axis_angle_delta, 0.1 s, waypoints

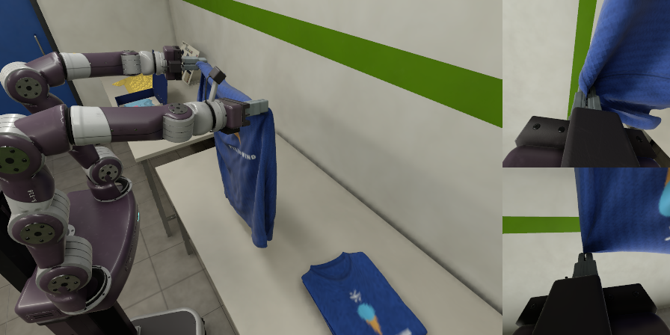R 562 -11 701, 86 47 -18, -50 85 -18, 2. L 433 336 701, 96 21 -17, -17 -3 -99, 7. Base. Camera 444 -654 1034, 10 77 -63, 98 -17 -5

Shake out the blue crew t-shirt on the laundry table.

right position: 5.8 2.1 4.8; rotation: 0.52 -0.53 -0.67 0.3; gripper: 0.1
left position: 5.9 2.1 4.6; rotation: -0.98 -0.05 0.20 0.3; gripper: 0.0
base: 0.0 0.0 0.0
